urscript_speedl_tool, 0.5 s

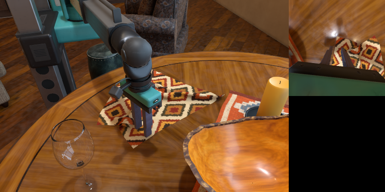R -32 528 508, 0 100 0, -65 0 76, 36. Camera 580, -3 62 79, 100 5 0

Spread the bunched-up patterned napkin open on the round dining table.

speedl(in_tool([0.060, 0.001, 0.073, -0.05, 0.00, 0.02]), a=5)
rq_move(184)
